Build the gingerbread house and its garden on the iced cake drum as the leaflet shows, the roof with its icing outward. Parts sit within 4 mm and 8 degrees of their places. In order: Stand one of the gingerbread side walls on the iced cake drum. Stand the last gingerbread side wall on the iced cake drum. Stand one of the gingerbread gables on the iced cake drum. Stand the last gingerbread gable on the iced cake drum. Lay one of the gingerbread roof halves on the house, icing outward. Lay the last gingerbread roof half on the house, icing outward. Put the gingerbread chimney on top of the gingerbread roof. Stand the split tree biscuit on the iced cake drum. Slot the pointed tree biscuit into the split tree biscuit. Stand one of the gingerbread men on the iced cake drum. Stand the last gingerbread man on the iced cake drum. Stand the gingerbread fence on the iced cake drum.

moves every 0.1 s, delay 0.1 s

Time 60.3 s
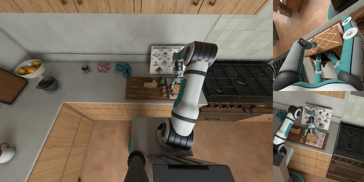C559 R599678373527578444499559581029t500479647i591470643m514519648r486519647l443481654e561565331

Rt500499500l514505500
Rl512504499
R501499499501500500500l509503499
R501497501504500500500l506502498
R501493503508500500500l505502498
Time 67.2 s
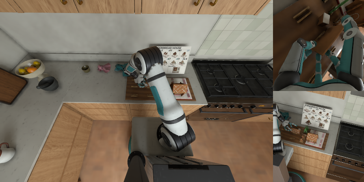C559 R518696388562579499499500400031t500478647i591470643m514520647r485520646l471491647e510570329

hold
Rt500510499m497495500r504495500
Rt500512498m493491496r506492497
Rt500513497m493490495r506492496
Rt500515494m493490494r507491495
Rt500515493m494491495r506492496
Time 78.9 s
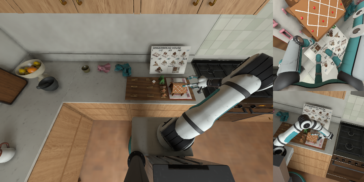C559 R619671380446565553499436577045t500469647i613463629m518525647r482525647l387463629e595558302

R476471507489492498500
R463486513488491497500
R453500516487490495500
R447509516487490492500
R445514514488490490500
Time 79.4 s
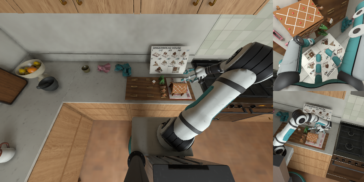C559 R601660385445579526481458589045t500469647i613463629m518525647r482525647l387463629e579550307

R445515512488490489500
R446515511489491488500
R447515513491491486500
R447515514494491485500
R447516514496491485500
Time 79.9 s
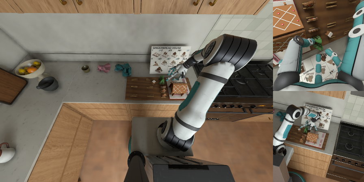C559 R575668391461592502460481590045t500469647i613463629m518525647r482525647l387463629e566550315

R448518513498492485500
R448520513500492485500
R453524511502492486500
R462531509504493487500
R474532506505494490500
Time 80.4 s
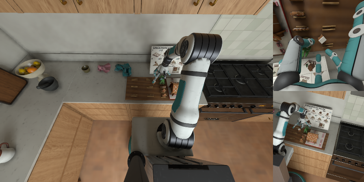C559 R549679398488599495443498582045t500469647i613463629m518525647r482525647l387463629e549552322

R487528503504496494500
R497518501503498497500
R500507499
hold
R501499498500500500500
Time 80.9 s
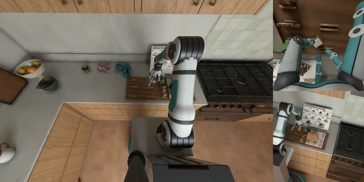C559 R541692400500600500438500578045t500469647i613463629m518525647r482525647l387463629e543557327

hold
hold
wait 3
R503499499
hold
hold
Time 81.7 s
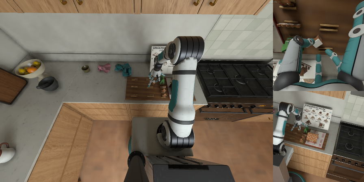C559 R542692400500600500438500578045t500469647i613463629m518525647r482525647l387463629e543557327

hold
R502506499
R504514499500499500500
R504518499
R502518499
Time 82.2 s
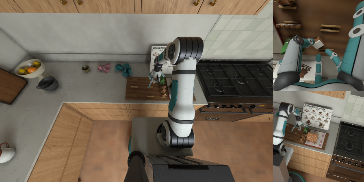C559 R543695400500600500437500578045t500469647i613463629m518525647r482525647l387463629e543559329

R501515499
R501511498
R501505499
hold
hold
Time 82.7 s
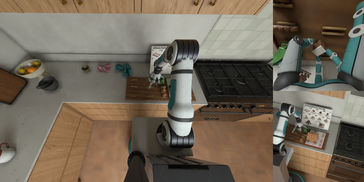C559 R543702400500600500437500578045t500469647i613463629m518525647r482525647l387463629e543563332

hold
Rt500504500m497497500r502497500
Rt500506500m496496500r503495500
Rm496496500r503495500
Rt500506500m497495500r503495500
Rt500506500m497495500r504495500
Rt500506500m497495500r504495500
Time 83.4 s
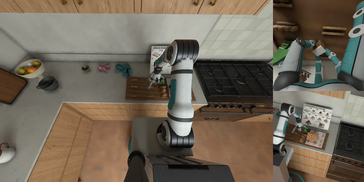C559 R543702400500600500437500578034t500476647i613463629m514521647r485520647l387463629e543563332

Rt500506500m496495500r504495500
Rt500501499m499498499r501498499
Rt500507496i498501502m496495496r504494496l502501501
Rt500513492i496501504m494490493r507490493l504501504
Rt500518490i494502505m492488492r508488492l506502505
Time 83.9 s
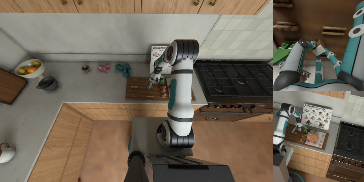C559 R543702400500600500437500578024t500480647i612463629m512517647r488517647l387463629e543563332

Ri494502505l506502505
Rt500516491i494502505m494489494r505488494l508503506
Ri494502505m495488494l505502504
Ri494502504
Ri494502504m496488494l500499500
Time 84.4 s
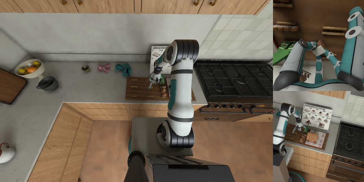C559 R543702400500600500437500578021t500481646i604466636m510516646r490516646l400468640e543563332

Ri494502504l499499499
R501494498i493502504r504487493
R501486498i493502504
R505475497
R511463494i495502502m496487494l498500499
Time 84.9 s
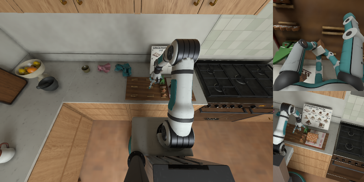C559 R543700400500600500437500578021t500481646i594469643m510516646r490516646l402468641e543561331

R521457490500496500500
R530457487500489500500
R536462484500483500500
R538467482499481500500m497487494r503487494
R539471482499481500500
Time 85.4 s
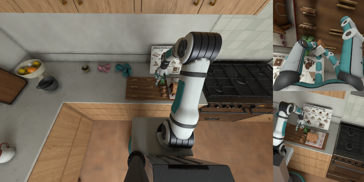C559 R557677394499600501424499565021t500481646i589471645m510516646r490516646l401468641e550547316

R539473483500481500500
R539475483500481500500
R539478482500481499500
R541481480500480499500m498487494r502486494
R543482480500480500500
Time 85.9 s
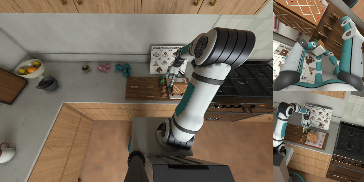C559 R576665386499600500407499538021t500481646i589471645m510516646r490516646l401468640e555542307

R542487480499482500500
R540495481499484499500
R531504485500487499500
R518513491500490500500
R507514495500494500500m499486494r501486494
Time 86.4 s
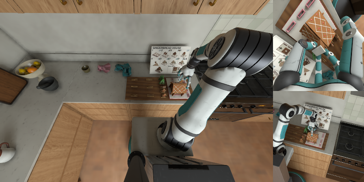C559 R597661377499600500400499507021t500481646i589471645m510515646r489515646l401468640e561540301

R502507498
hold
hold
hold
hold
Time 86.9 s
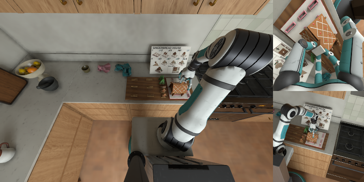C559 R599665376499600500400499501021t500481646i589471645m510515646r489515646l401468640e563541303

hold
Rt500517490m500487494r500486494
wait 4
R499499499t500518490m501487495r500487494
hold
hold
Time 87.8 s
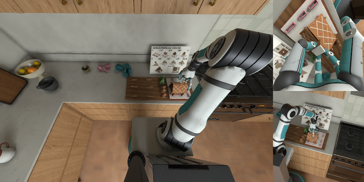C559 R598665376499600500400499501021t500480647i589471645m510515646r489514646l401468640e563541303

hold
R500505499500499498500
R499509499501497497500
R499510499501498498500
R499508499
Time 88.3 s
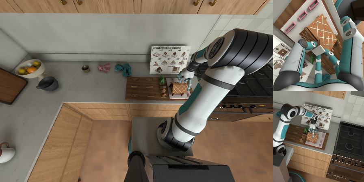C559 R598667376501600500400501499021t500480647i589471645m511515646r489514646l401468640e563541303

R500505499
R500501499m502487495r499487495
hold
hold
hold
Rt500495499i496501501m502503500r498503500
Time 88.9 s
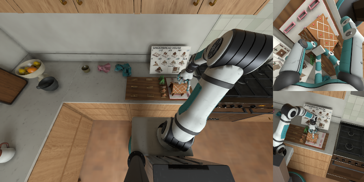C559 R598670376502600501400502499021t500480647i589471645m511515646r489515646l401468640e563542304

Ri490503504l499499499
Rt500494499l509503505
Rt500494499i490503503m503503500r497503500
Rt500495501i490503503m502503500r498503500l509503505
Rt500498501i490503503m502504500r498504500l504501502
